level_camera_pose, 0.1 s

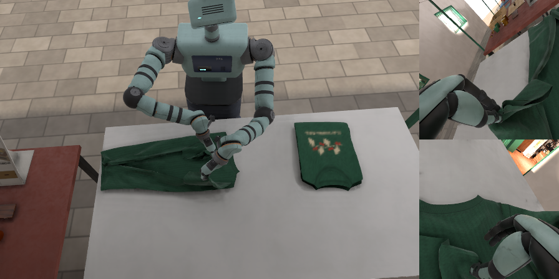R -41 1222 634, -7 99 12, 49 14 -86, 41, tips 13 12 104, 18 66 105, 3 66 105. L -55 1119 460, -11 99 -8, 78 14 61, 0, tips 13 -30 106, 18 -41 105, 6 -43 107. Base. Camera 1284, -3 87 50, 100 4 0
R490806409493599512549514414041t500500500i500500500m500500500 L486780365489599492578514561000t500500500i500500500m500500500 B500500500

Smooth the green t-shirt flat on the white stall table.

Lt503473488i497515493m498510494
